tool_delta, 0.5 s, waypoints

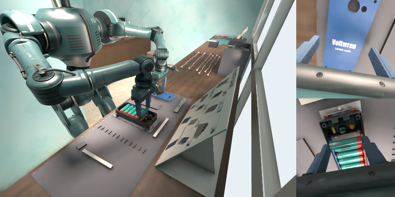R -14 387 505, -1 100 0, -53 0 -85, 64. L 75 419 753, 0 100 0, -55 0 -83, 100. Base. Camera 462, 1 54 84, 100 -2 0

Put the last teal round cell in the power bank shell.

R500499518500500500495 B500500500
